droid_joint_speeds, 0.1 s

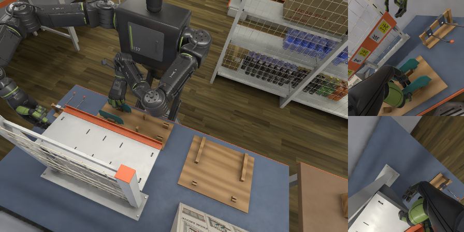R joints 95 51 -100 78 122 -71 109, 547 -208 990, 1 92 -39, 4 -39 -92, 30, tips 15 24 124, 23 69 126, 6 69 126, -10 40 66, -22 40 59. L joints 74 -8 -105 119 44 -115 123, 270 -77 866, -1 11 -99, -100 -1 1, 19, tips 15 -30 124, 23 -64 125, 6 -63 125, -10 -40 66, -21 -39 60. Torso joints 416. Base. Camera 734 313 1632, -55 -11 -83, -36 93 11

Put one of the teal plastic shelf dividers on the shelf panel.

[0.00, 0.00, 0.00, 0.00, 0.00, 0.00, 0.00, 0.68, 0.000, 0.000, 0.000, 0.000, 0.000, 0.000, 0.000, 0.000, 0.000, 0.000, 0.000, 0.000, 0.000, 0.000, 0.000, 0.00, 0.00, 0.00, 0.00, 0.00, 0.00, 0.00, 0.90, 0.000, -0.017, 0.000, 0.000, 0.020, 0.000, 0.000, 0.020, 0.000, 0.000, 0.000, 0.000, 0.000, 0.000, 0.000, 0.000, 0.000, 0.000, 0.00]
